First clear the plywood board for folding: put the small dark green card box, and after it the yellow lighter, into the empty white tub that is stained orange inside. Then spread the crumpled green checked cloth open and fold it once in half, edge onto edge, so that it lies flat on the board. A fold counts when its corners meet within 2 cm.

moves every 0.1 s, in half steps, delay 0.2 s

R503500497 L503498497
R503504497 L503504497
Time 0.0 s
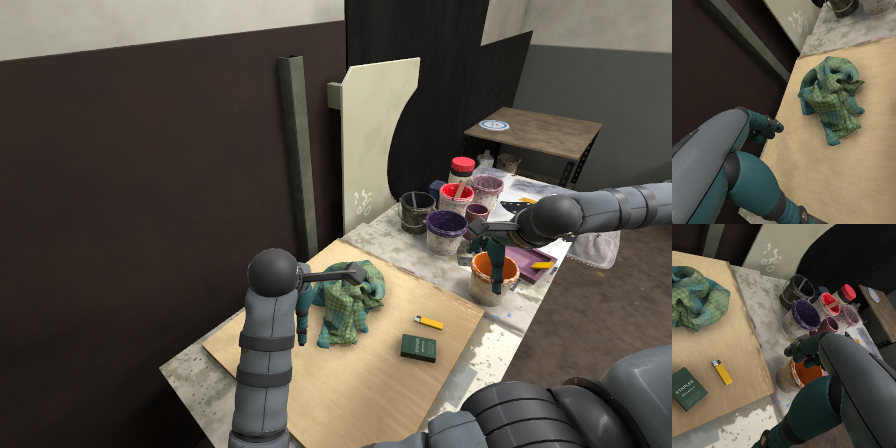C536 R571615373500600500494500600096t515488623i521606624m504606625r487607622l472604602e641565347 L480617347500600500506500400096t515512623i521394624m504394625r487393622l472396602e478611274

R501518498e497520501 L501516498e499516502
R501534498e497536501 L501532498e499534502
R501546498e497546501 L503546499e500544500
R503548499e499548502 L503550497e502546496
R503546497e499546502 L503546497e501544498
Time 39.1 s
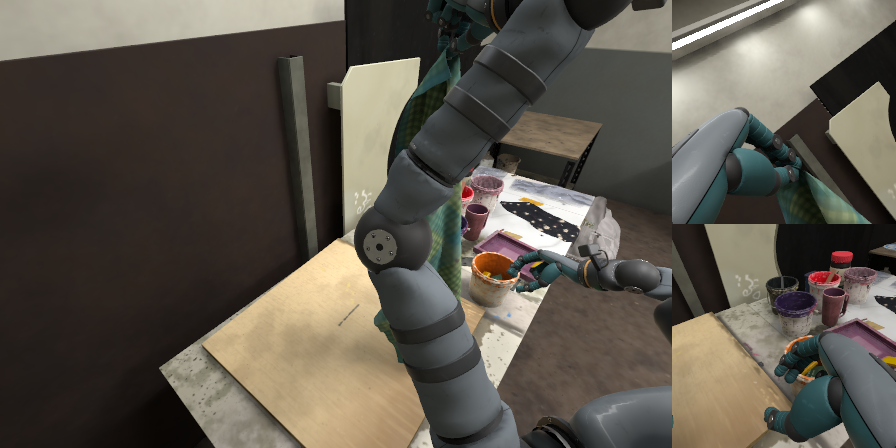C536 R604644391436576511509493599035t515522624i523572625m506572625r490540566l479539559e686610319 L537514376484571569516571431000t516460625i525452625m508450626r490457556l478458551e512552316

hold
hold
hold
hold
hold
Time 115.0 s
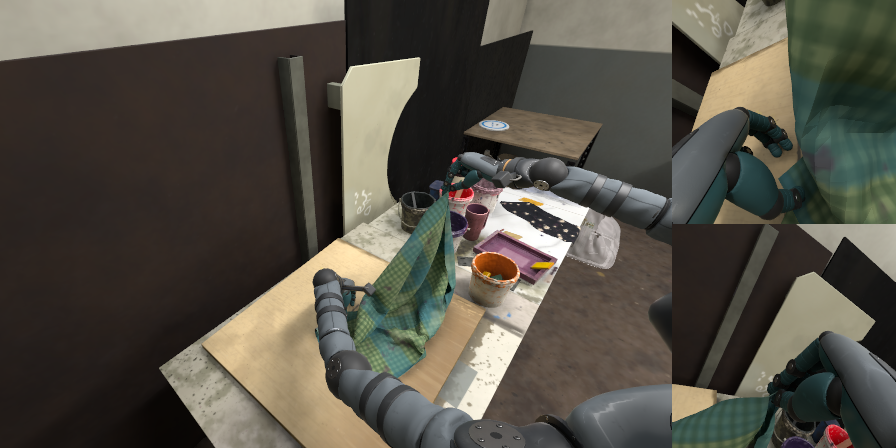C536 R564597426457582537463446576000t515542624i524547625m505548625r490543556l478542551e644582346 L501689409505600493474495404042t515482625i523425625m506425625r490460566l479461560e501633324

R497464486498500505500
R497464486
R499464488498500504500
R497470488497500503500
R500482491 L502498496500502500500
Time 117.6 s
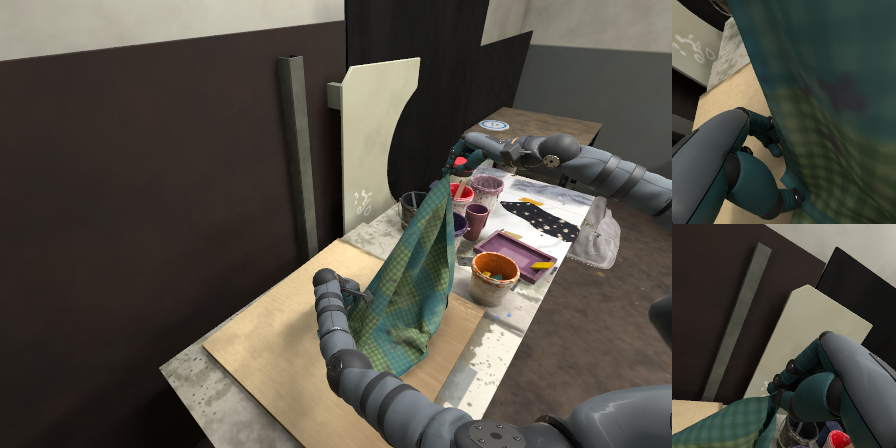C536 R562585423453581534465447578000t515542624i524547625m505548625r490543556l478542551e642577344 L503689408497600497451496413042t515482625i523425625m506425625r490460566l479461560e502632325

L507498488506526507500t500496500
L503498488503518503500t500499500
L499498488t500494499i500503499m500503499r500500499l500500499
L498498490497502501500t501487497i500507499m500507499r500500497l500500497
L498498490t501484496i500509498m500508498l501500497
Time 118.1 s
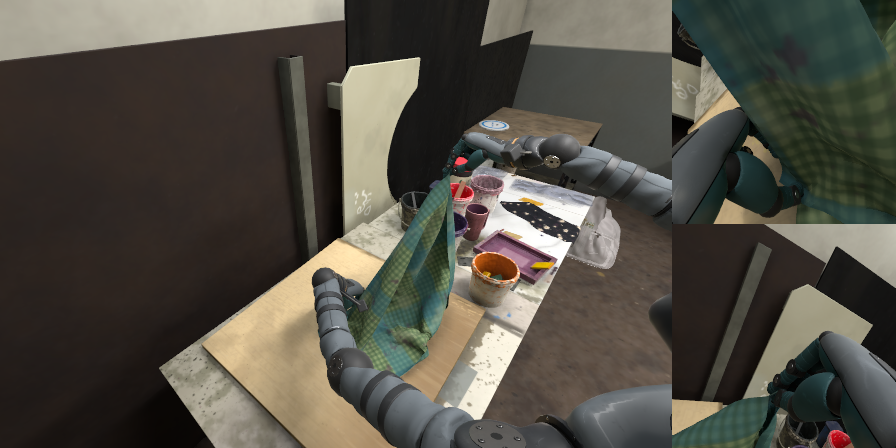C536 R562585423453581534465447578000t515542624i524547625m505548625r490543556l478542551e642577344 L503689406492600502435496424035t515477624i523427625m506426625r490460566l479461559e501632325

L500496491498498499500t501487497m500507499r500500497
L498496490499496497500t500492498i499506499m500505499r500500497l501499498
Lt500495499m500504500l501499498
Lt500496499i500504500m500504499r500500497l500500498
Li500503500m500504500r500500497l500500498
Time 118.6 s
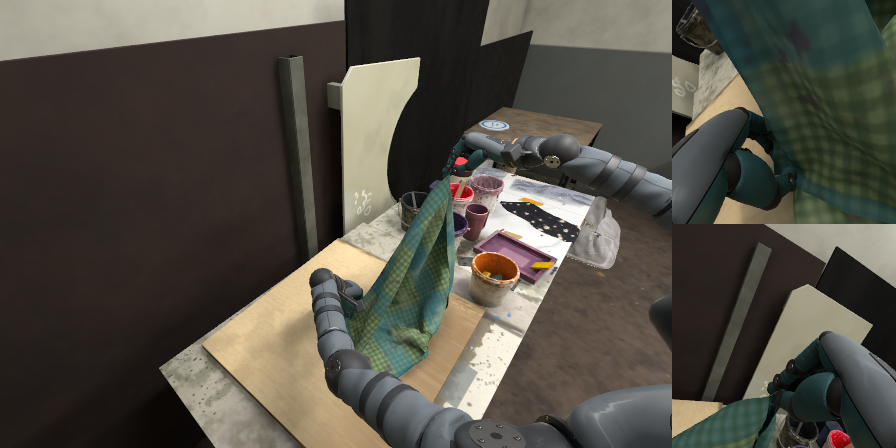C536 R562585423453581534465447578000t515542624i524547625m505548625r490543556l478542551e642577344 L502689405493600500436495423006t516459620i522439623m506437623r490460561l479460555e501632324

Lt500497500i500504500m500504500l500500498
Lt500497500r500499497l500499498
Lt500498500m500502500l500499498
Lt500501501i500501500
L502498495t499504502i500500501m500499501r499499499l500499499
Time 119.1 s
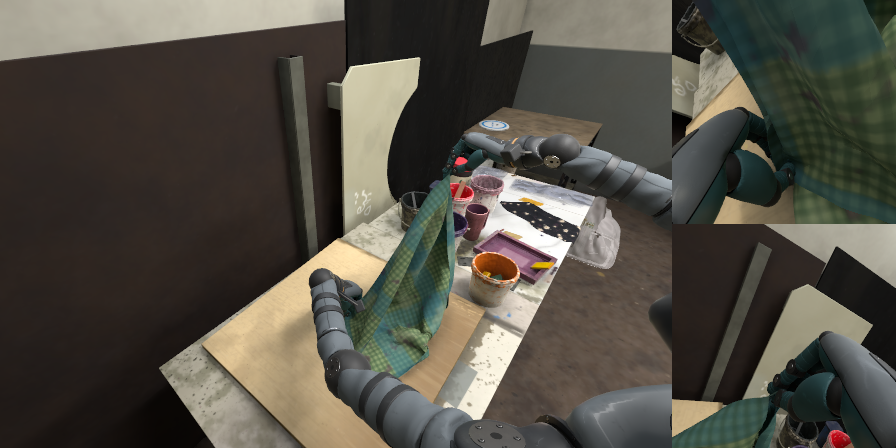C536 R562585423453581534465447578000t515542624i524547625m505548625r490543556l478542551e642577344 L502689405493600500436495423000t516456620i523442624m506442623r490459557l479459552e501632324

Lt499505502r499498500
Lt499505502i501499501m500498501r500499501l500500501
Lt500504502r500500502l501501502
Lt500503501m500499501r500501503l501501503
Lt500502501r500501503l501501503
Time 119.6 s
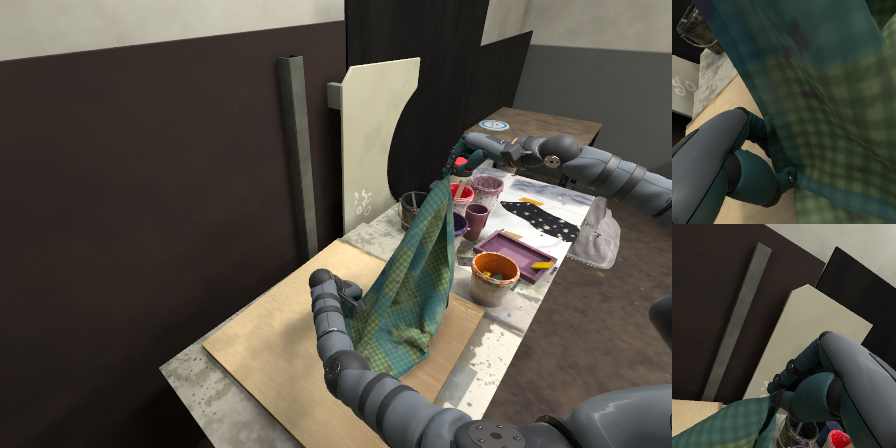C536 R562585423453581534465447578000t515542624i524547625m505548625r490543556l478542551e642577344 L502689405493600500436495423007t515462623i524441625m506440624r490458558l479459553e500632324

Lr500501503l500501503
Lr500501503
Lt500501500l500501502
Lr500500502
Ll501500502
hold
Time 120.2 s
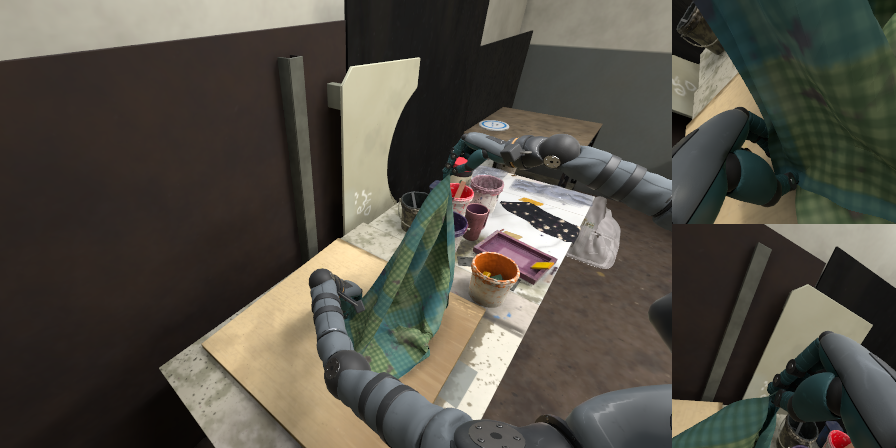C536 R562585423453581534465447578000t515542624i524547625m505548625r490543556l478542551e642577344 L502689405493600500436495423009t515464624i524441625m506440625r490459563l479461557e500632324

R502502496 L502496496499498497500r500500501
R502506496 L502496496501494494500
R502510496e496498500 L502496496504490486500
R504512495e500502500 L500496496506484481500
R502512495 L498494495509476475500
R502514496 L499494497511472470500
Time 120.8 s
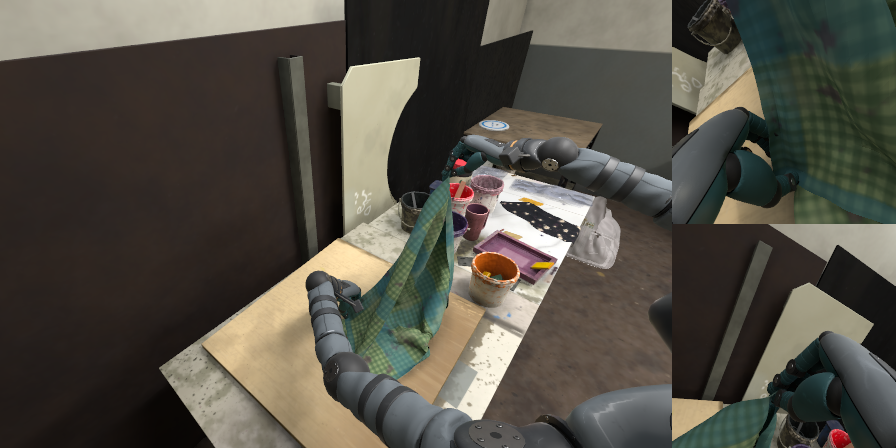C536 R562587423453581534465447578000t515542624i524547625m505548625r490543556l478542551e643577344 L502688405505600503444505417009t515465624i524441625m506440625r490459564l479461558e499634322

R502512496 L497494497512472468500r500500501
R503512497 L497494497512472468500
R504508495 L500496496513474471500
R502504495 L500496496511476474500
L500496496509480480500t500497500i500501500m500502500
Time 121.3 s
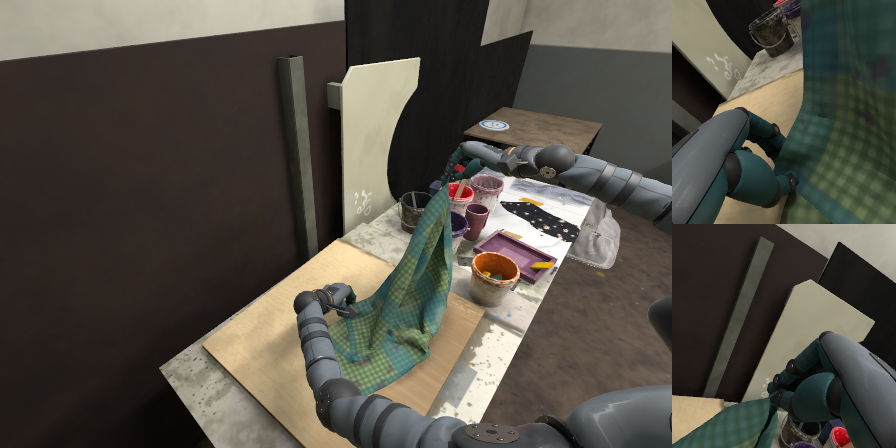C536 R562590423453581534465447578000t515542624i524547625m505548625r490543556l478542551e644578344 L502687405528594517469526408009t515465624i524441625m506440625r490459565l479461558e497641313

L502496496506488487500t501491498i499504499m500504499r500500498l500500499
L503498497502494495500t501486495i499507498m500507497r500500497l500500497e499500497
Lt501486495i499507498m500507497
Lr500500497
Lr500500497l501499498
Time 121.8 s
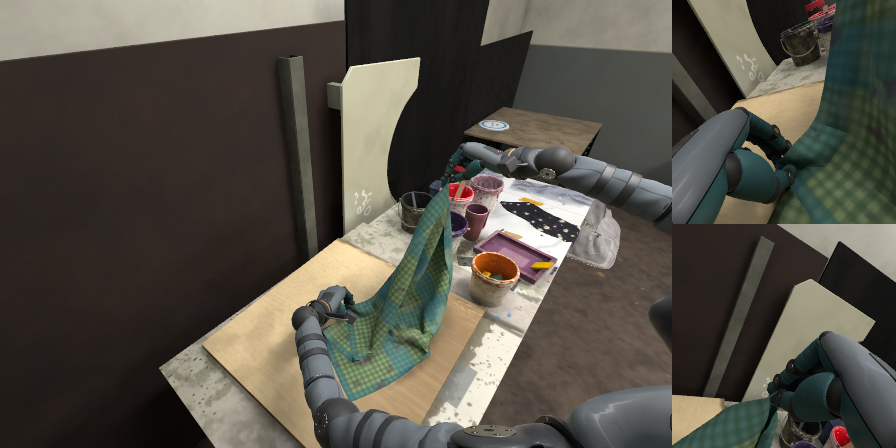C536 R562591423453581534465447578000t515542624i524547625m505548625r490543556l478542551e644578345 L502687405536590524482532407000t516457622i523444624m506445623r490459562l479461556e496643309

Li499506498l501499498
R503498497 L503496499t501490497m500504499r500499497l500499498
Ll500500498
Lt501490496i498507498m500505498r500499497l500500498
L503498497t501490496l500499498
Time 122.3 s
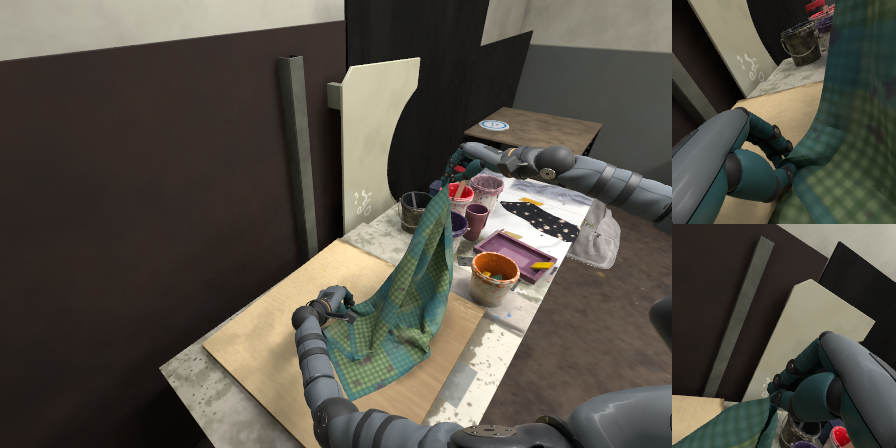C536 R562590423453581534465447578000t515542624i524547625m505548625r490543556l478542551e644578345 L502687406536590524482532407000t516456622i524444625m506445624r490459558l479460553e496643309

Lr499499498
Lt501489496i499508497m499505498
Lr499499499
hold
hold
Lm500505498r500499500
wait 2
L499478493501496498500t501488495
L496460489500494496500
L490454489498492495500
L486454487498492495500
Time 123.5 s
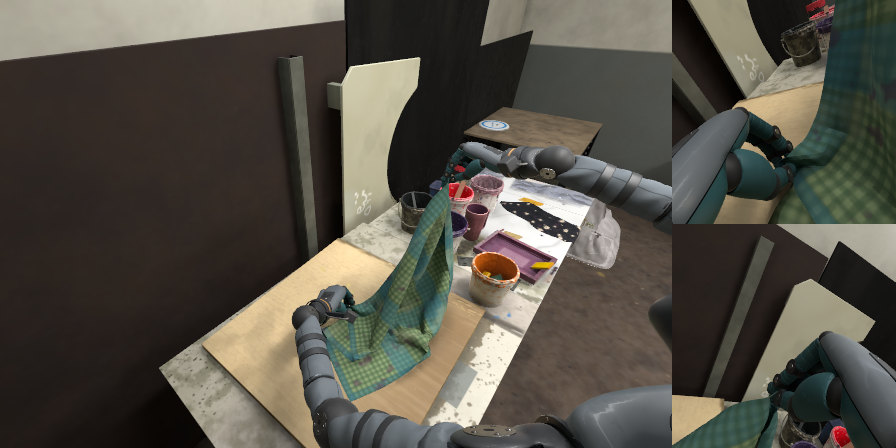C536 R562591423453581534465447578000t515542624i524547625m505548625r490543556l478542551e644578345 L502684405537590525484533407000t516456623i524444625m506446624r490457556l478458551e494643307

L472444483501488492500
L459436478500486489500
L452430475501484487500
L452432475501484487500
L461442479500486489500
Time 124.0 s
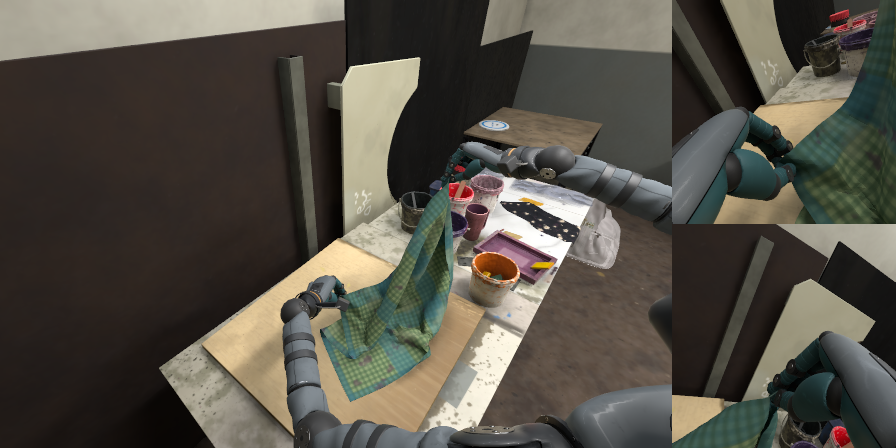C536 R562590423453581534465447578000t515542624i524547625m505548625r490543556l478542551e644578345 L494669401540587529497533406000t516456623i524444625m506446624r490457556l478458551e486638299

L474458484501490492500
L489478491
L498492495
hold
hold
